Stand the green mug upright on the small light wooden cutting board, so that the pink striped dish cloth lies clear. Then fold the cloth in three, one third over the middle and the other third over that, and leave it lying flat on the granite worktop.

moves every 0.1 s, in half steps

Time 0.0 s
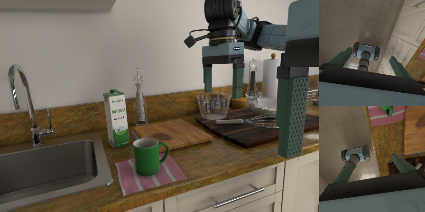C512 R539527388501600500464501593110e585484447 L535525283500600499464501593110e590480234

hold
R498500501
R494500505498502501500
R485502510496506502500
R476504516495510503500e502516504
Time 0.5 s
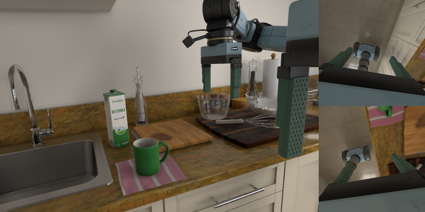C512 R538527389500600498466502594110e585486447 L535525283500600499464501593110e590480234

R468508522492512502500e505520506
R460510528490514502500e503534507
R454516533490518502500e497540504
R448522536489520501500e492544502
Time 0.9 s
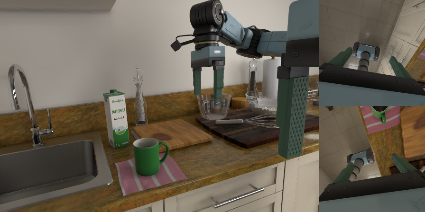C512 R530530395498600491477508597110e585492448 L535525283500600499464501593110e590480234

R443530534489518501500e490550498
R442536532489518501500e481552493
R439542526491516500500e473554486
R437546521495514498500e466548479
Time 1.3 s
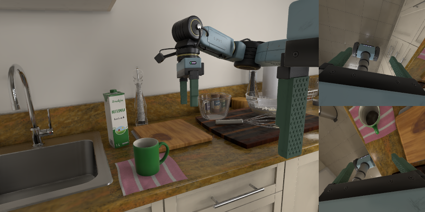C512 R517538402497599484490516598110e581504446 L535525283500600499464501593110e590480234

R437546512496512497500e461538474
R440546504498510496500e456536468
R441544497503508496500e452528463
R441538492505506496500e450518460
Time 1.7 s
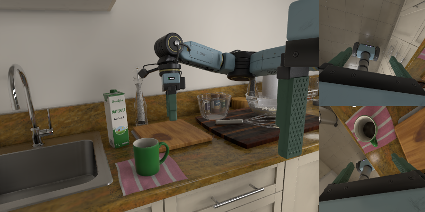C512 R504548403499599483497517599110e572512439 L535525283500600499464501593110e590480234

R442530490507504497500e451510457
R447522487511500499500e453502458
R452512487512500501500e460494462
R457506489512500501500e462492463
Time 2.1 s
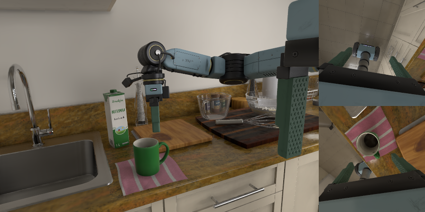C512 R493553400501599490499510599110e562512430 L534525283500600499464501593110e590480234

R463500491512500501500e469490466
R471496494512500501500e473490471
R476494496510500502500e478488477
R483494497507500501500e485492483
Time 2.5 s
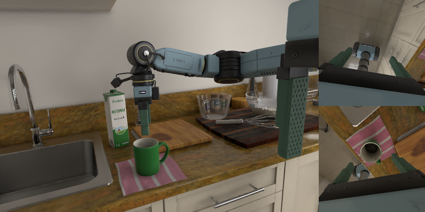C512 R486552399500600498499502600110e555510423 L534525283500600499464501593110e590480234

R491496500504500500500e490494489
hold
hold
R500500500
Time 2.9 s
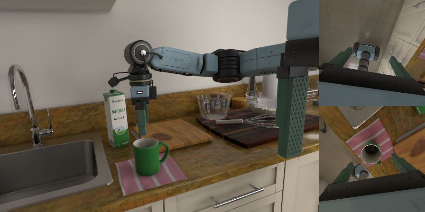C512 R484551399500600500499500600110e554509422 L535525283500600499464501593110e590480234

hold
R500502500
R500520500
R500542500
R499560498
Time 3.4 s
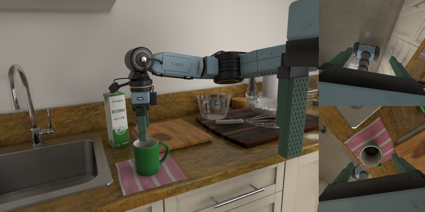C512 R484558399500600500499500600110e555511422 L535525283500600499464501593110e590480234

R501570497
R502568499
R500560500
R500552500
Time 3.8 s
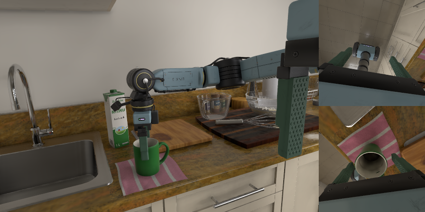C512 R485571399500600500498500600110e556516422 L535525283500600499464501593110e590480234

R500546500501500502460
R500528500501500502460
R499510498500500500460
R500502500500500500460
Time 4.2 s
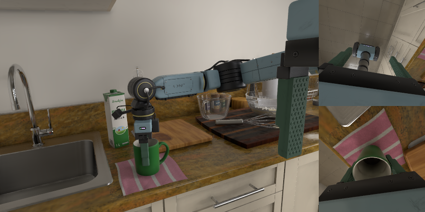C512 R485576398500600500499500600079e556518421 L535525283500600499464501593110e590480234

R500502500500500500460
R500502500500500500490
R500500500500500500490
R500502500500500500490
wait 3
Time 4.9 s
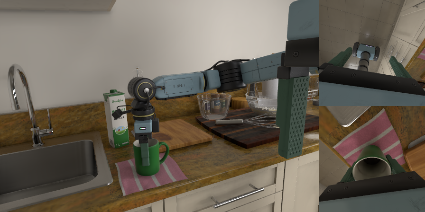C512 R485576398500600500499500600079e556518421 L535525283500600499464501593110e590480234

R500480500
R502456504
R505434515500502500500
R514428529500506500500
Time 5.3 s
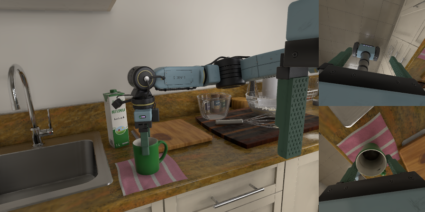C512 R486567401500600500500500600080e556515423 L535525283500600499464501593110e590480234

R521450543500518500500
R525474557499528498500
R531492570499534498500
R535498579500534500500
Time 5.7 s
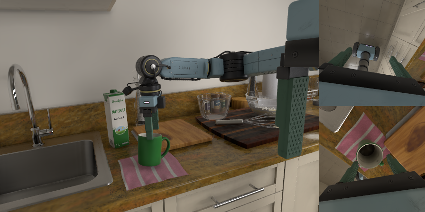C512 R491561413500600500521500598083e562511431 L534525283500600499464501593110e590480234

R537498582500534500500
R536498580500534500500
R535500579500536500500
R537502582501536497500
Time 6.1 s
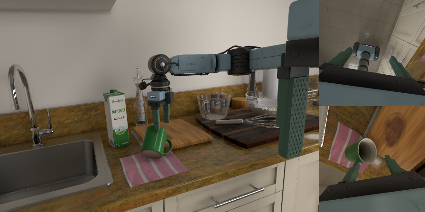C512 R499561431500600500546500589069e572507440 L535525283500600499464501593110e590480234

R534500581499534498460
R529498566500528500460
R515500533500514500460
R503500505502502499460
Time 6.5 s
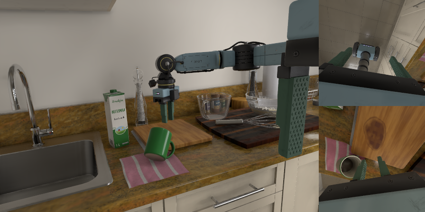C512 R504561442500600500559500581026e579503445 L535525283500600499464501593110e590480234

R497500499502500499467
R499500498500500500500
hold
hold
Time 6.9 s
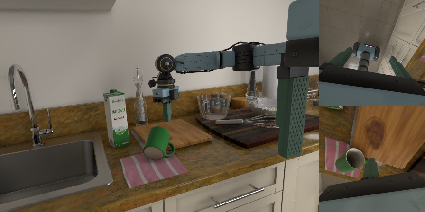C512 R504561442500600500559500581000e578503445 L535525283500600499464501593110e590480234

hold
hold
hold
R499496498496512495515
R499490494491526491540
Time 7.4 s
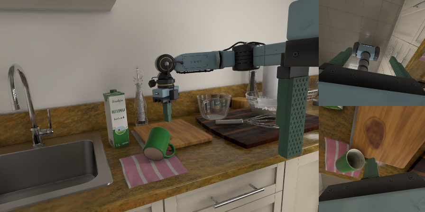C512 R504560442501600499562500579002e578504444 L535525283500600499464501593110e590480234

R497486488488540488540
R494482487484548485540
R493486486480552485540
R491492482478554486538
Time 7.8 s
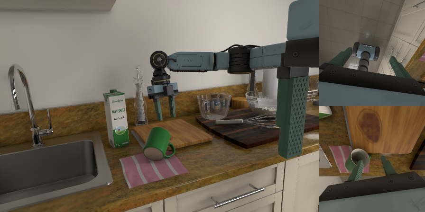C512 R503557439509599485584500554059e572506440 L535525283500600499464501593110e590480234

R489496481477556489500
R487502482476556491520
R485506483475554494500
R483508484474554497511
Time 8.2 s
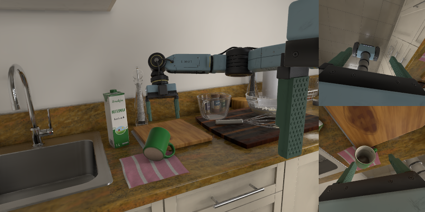C512 R500557435505594465599500514094e570508439 L535525283500600499464501593110e590480234

R482510484475554499500
R482510484477552502505
R484508485479544503500
R489504490486532504500
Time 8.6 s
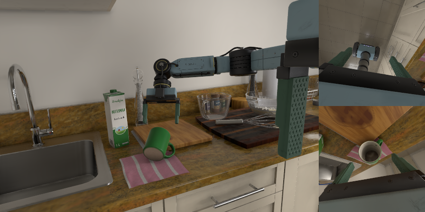C512 R496559431488586451597500476110e575507442 L535525283500600499464501593110e590480234

R493502494493516503500
hold
hold
R500500500500500500500
hold
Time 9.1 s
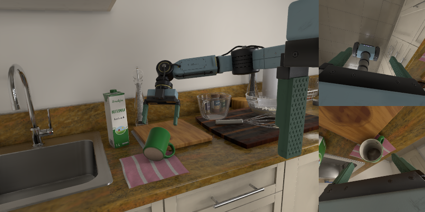C512 R495560431483584449595500469110e577507444 L534525283500600499464501593110e590480234

R499504498
R498518492500498500500
R498536481498496501500
R495548471496496502500
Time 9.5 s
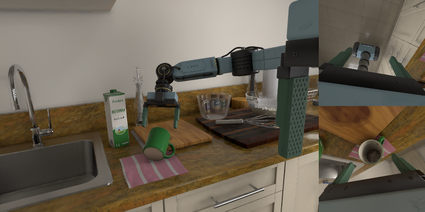C512 R495564429484584448596500470110e577508443 L535525283500600499464501593110e590480234

R494554468496498502500
R494550469
R494544474
R493536477
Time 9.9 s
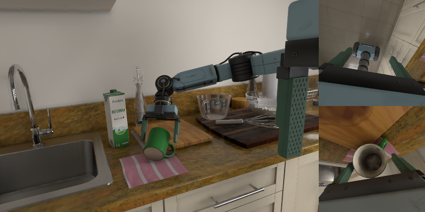C512 R494574422484583447596500471110e575512441 L535525283500600499464501593110e590480234

R492532479
R495518489
R498506496
R500498500500500500500
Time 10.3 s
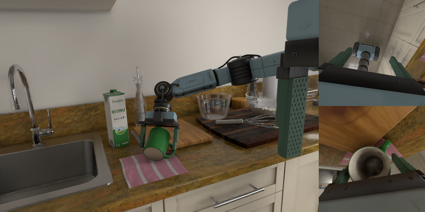C512 R493579420484583447596500471110e574515440 L534525283500600499464501593110e590480234

R500498500500500500460
R500500500500500500460
R500502500500500500460
R500502500500500500460
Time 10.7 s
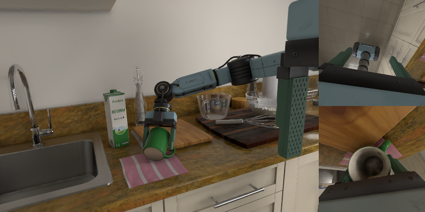C512 R493579420484583447596500471079e574515440 L534525283500600499464501593110e590480234

R499500498500500500460
R499500498500500500490
R500500500500500500490
R500500500500500500490
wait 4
R501482502509500496500
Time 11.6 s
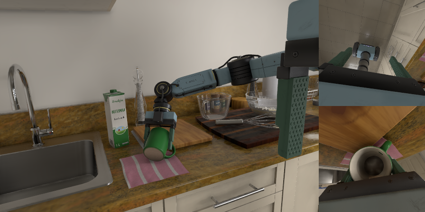C512 R493579420484583447596500471078e574515440 L535525283500600499464501593110e590480234

R503462505519500493500
R508452516527500492500
R515456526531500490500
R516464534533500491500
